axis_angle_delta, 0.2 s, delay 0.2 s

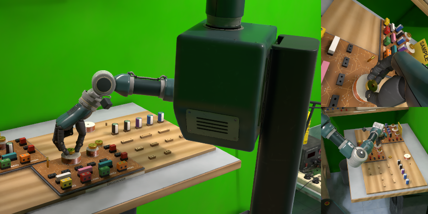R 522 -198 61, 0 0 -100, 75 67 0, 17, tips 14 29 124, 24 61 125, 5 62 125, -10 40 59, -21 40 53. Base. Camera -150 931 705, 31 -88 -36, -94 -35 4

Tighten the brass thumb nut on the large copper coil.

position: 0.0 0.0 0.0; rotation: -0.01 0.00 -1.00 50.2; gripper: 0.2; thumb: 0.3 1.9 -0.6; index: -0.3 -1.0 -0.4; middle: 0.0 -0.9 -0.4; ring: -0.1 0.1 -0.2; little: 0.0 0.1 -0.2
base: 0.0 0.0 0.0
